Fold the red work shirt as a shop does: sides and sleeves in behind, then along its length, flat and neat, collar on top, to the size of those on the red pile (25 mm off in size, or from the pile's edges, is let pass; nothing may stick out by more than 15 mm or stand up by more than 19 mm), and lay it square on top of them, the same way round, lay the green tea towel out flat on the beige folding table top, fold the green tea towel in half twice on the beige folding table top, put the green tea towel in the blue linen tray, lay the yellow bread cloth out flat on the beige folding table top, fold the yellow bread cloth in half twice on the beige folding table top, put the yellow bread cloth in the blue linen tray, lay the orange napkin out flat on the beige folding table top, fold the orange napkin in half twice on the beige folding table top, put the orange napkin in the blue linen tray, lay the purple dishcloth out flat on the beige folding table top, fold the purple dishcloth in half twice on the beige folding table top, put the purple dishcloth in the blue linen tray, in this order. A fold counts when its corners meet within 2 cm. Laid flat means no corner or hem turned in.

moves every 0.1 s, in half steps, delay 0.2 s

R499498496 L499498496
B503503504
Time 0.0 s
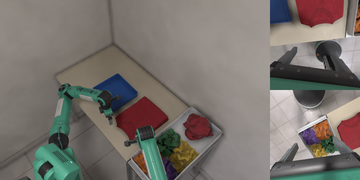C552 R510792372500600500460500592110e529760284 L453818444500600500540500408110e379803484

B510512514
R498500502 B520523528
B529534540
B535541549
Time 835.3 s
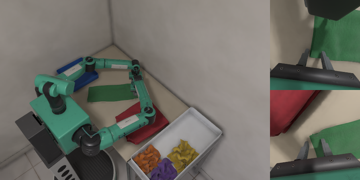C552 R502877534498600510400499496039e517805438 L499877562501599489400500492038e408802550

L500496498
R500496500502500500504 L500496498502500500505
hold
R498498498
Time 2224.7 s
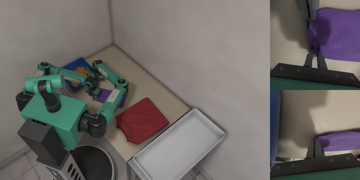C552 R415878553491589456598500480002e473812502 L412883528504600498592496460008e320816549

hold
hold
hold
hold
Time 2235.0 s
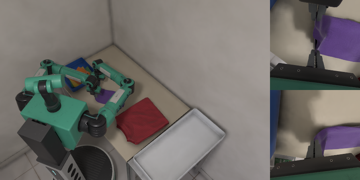C552 R418871550493594467598500479002e484806499 L416872525501600507597501475004e327810550

R488520500 L490510499
R488520500502502500500 L490510499
R490516499502502498500 L492510499
R492514499502502498500 L494508497
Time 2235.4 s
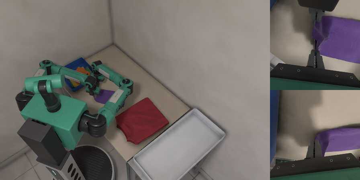C552 R416876550493594467597499477002e481809500 L413875526501600507597501475004e325812550

R494510501502502500500 L496504499
R496506499 L498502498
R498502498
L500498498
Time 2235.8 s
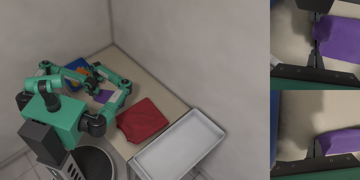C552 R414879551493595468597499476002e479810500 L412876526501600507597501475004e324812549

hold
hold
R500496500500500500514
R500494500500500500520
R502484502
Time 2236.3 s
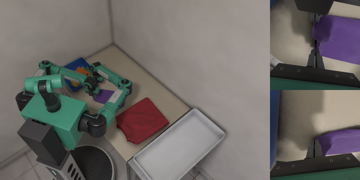C552 R414879551493595468597499476015e479810500 L412876526501600507597501475004e324812549

R507474505500500500508
R519466505
R531462504502502500504
R542464500504510497500
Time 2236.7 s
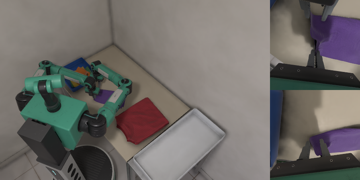C552 R416875552494594468597499476030e480808500 L412876526501600507597501475004e324812550

R550470497505518495503
R560478494509522493500
R565484489509522491504
R569488487507522491500
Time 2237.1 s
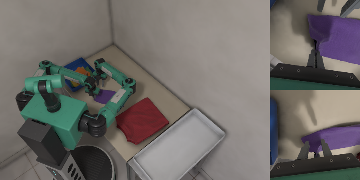C552 R424869552493596472595497468037e487805498 L412876526501600507597501475004e324812550

R571488486507522493503
R569490485509522493500
R564492481509522493500
R557494476507526493500
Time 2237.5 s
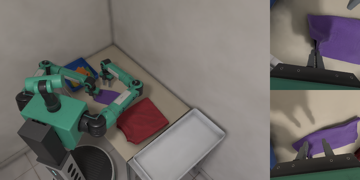C552 R439867550495598478588494453044e499801491 L412876526501600507597501475004e324812550

R555496472507528493503
R548500467507530495500
R541502462507532495500
R539502458507532495500
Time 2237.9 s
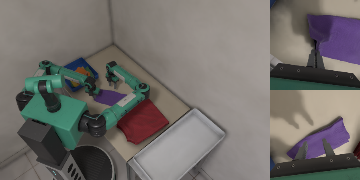C552 R452866544496599486575494434047e512799480 L412876526501600507597501475004e324812549

R537502459505532495503
R538502456505532495500e538494452
R538502456508532497500
R538502456507532495500
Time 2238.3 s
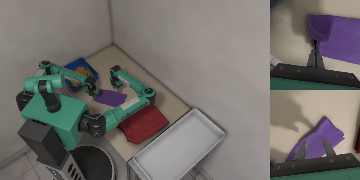C552 R459867537497600491559495420050e519799472 L412876526501600507597501475004e324812549

R536504457505532495500
R533504457507534495500
R528508454508534497505
R523512448504532497500
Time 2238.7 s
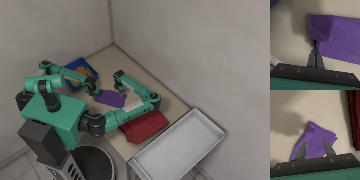C552 R468868528498600497539498408050e527798461 L412876526501600507597501475004e324812549

R519518447502532498497
R511520450500528498500
R504520453500524500500
R501514466500518500500
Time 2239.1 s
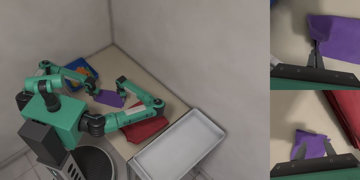C552 R473871517500600501516501401052e533799450 L412876526501600507597501475004e324812549

R499510478498512500500
R499504490
hold
hold
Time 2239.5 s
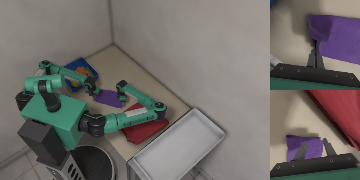C552 R473874511500600500504500400052e535801444 L413876526501600507597501475004e324812549

hold
hold
hold
R496498501
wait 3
R494504501502500500505e497496508
